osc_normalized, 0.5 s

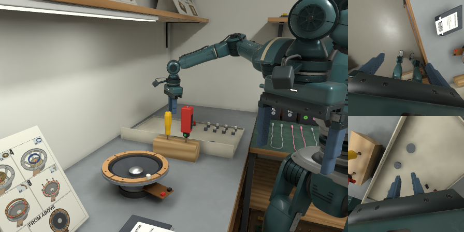R 158 -694 155, 0 -1 -100, -16 -99 1, 28. L 457 120 335, 0 0 -100, 0 -100 0, 110. Base. Camera 852 353 524, -53 -79 -30, -83 55 2

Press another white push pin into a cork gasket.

[-0.712, -0.102, -0.121, -0.019, 0.007, -0.097, 0.50, 0.000, 0.000, 0.000, 0.000, 0.000, 0.000, -1.00, 0.000, 0.000, 0.000]
